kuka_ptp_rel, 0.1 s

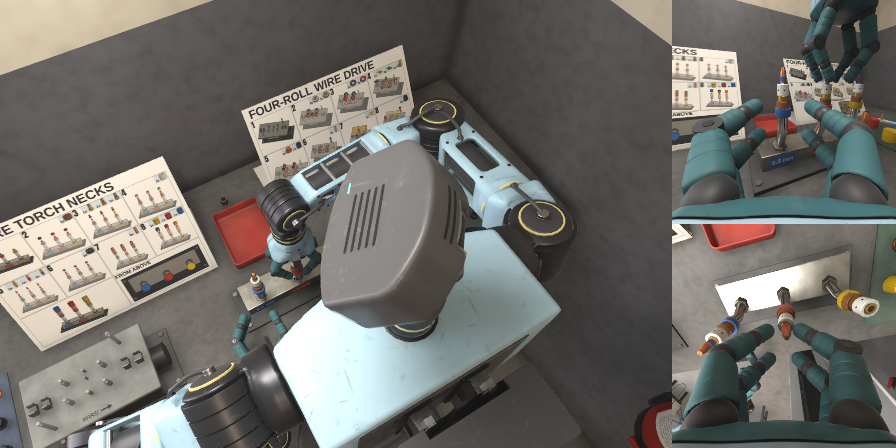R joints 79 12 -90 108 -101 91 18, 337 42 177, 0 0 -100, -21 -98 0, 18, tips 18 -17 131, 19 17 131, -19 17 131, -19 -17 131. L joints 29 55 -121 110 -101 -92 -140, 290 151 120, 90 -38 22, -39 -92 0, 42, tips 19 29 131, 19 -30 132, -19 -29 131, -19 29 131. Torso joints 784. Base. Camera -88 165 1079, 45 -23 -86, -49 -87 -2

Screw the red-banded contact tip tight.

R: PTP_REL {A1 0.49, A2 0.53, A3 -0.46, A4 0.50, A5 0.30, A6 -0.52, A7 -9.28}
R: GRIP(18.0)
L: GRIP(41.9)
